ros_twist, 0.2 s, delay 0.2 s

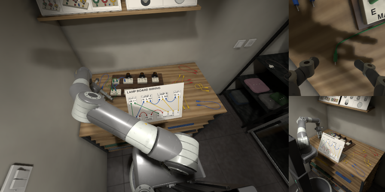R 608 450 67, 0 0 -100, -49 -87 0, 82, tips 0 -54 176, 30 123 158, 0 51 178, -30 125 157. Base. Head -9 55. Camera 11 145 876, 56 -9 -82, -16 -99 0

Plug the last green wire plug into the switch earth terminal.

twist: {linear: {x: 0.000, y: 0.007, z: -0.116}, angular: {x: 0.00, y: 0.00, z: 0.02}}
gripper: {position: 0.055}
thumb: {thumb_x: 0.000, thumb_y: 0.029, thumb_z: -0.045}
index: {index_x: 0.000, index_y: 0.000, index_z: 0.000}
middle: {middle_x: 0.000, middle_y: -0.032, middle_z: -0.050}
ring: {ring_x: 0.000, ring_y: 0.000, ring_z: 0.000}
cmd_vel: {linear: {x: 0.000, y: 0.000}, angular: {z: 0.00}}
head: {pan: 0.00, tilt: 0.00}
